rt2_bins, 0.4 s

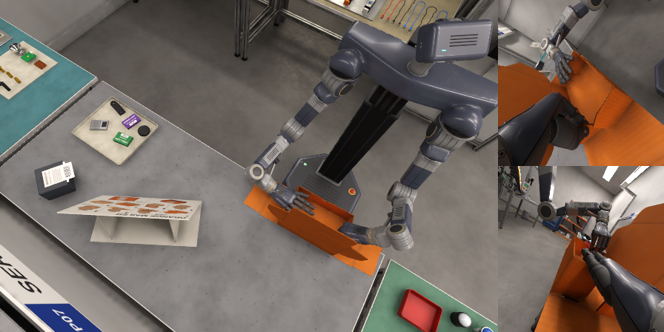R 463 -112 13, -12 47 -87, 8 88 46, 28, tips 55 105 73, 26 144 96, 4 154 102, -17 145 97, -39 121 87. L 499 121 61, 23 0 -97, -1 100 0, 0, tips 16 -38 123, 21 -50 125, 4 -50 125, -12 -50 120, -27 -49 109. Base. Camera 925 -118 1183, -39 -19 -90, -55 84 5

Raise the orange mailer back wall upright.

0 127 133 128 128 128 128 174 129 127 129 128 128 128 128 128 128 128 128 128 128 128 127 128 128 128 128 128 128 255 128 129 129 128 128 128 128 130 127 128 127 129 128 128 128 128 128 128
